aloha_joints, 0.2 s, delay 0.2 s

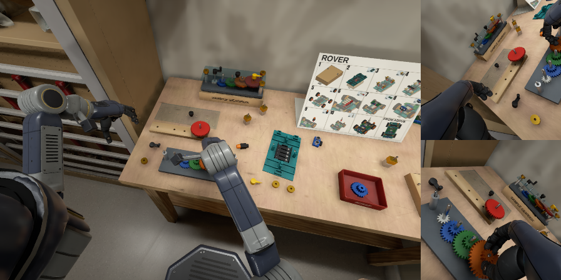R joints -64 20 24 90 -23 -74 22, 436 93 73, 0 0 -100, 96 29 0, 18, tips 15 31 124, 24 64 125, 6 64 124, -10 43 56, -22 42 51. L joints 79 37 -51 98 57 -90 -36, 439 387 163, 0 0 -100, -90 43 0, 90, tips 15 6 124, 24 -99 125, 7 -99 125, -10 -40 66, -21 -39 59. Torso joints 655. Base. Head 12 55. Camera 103 17 685, 56 12 -82, 21 -98 0
[1.385, 0.650, -0.887, 1.717, 0.988, -1.579, -0.633, 0.94, 0.015, 0.006, 0.124, 0.024, -0.099, 0.125, 0.007, -0.099, 0.125, -0.010, -0.040, 0.066, -0.021, -0.039, 0.059, -1.124, 0.356, 0.420, 1.566, -0.393, -1.288, 0.386, 0.18, 0.015, 0.031, 0.124, 0.024, 0.064, 0.125, 0.006, 0.064, 0.124, -0.010, 0.043, 0.056, -0.022, 0.042, 0.051, 0.655, 0.000, 0.000, 0.000, 0.209, 0.961]

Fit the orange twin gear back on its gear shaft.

[1.385, 0.650, -0.887, 1.717, 0.988, -1.579, -0.633, 0.94, 0.015, 0.005, 0.124, 0.024, -0.100, 0.125, 0.007, -0.100, 0.125, -0.010, -0.040, 0.066, -0.022, -0.039, 0.059, -1.123, 0.352, 0.420, 1.560, -0.392, -1.279, 0.389, 0.03, 0.017, 0.046, 0.119, 0.022, 0.055, 0.122, 0.006, 0.057, 0.122, -0.011, 0.042, 0.056, -0.021, 0.042, 0.051, 0.655, 0.000, 0.000, 0.000, 0.208, 0.959]
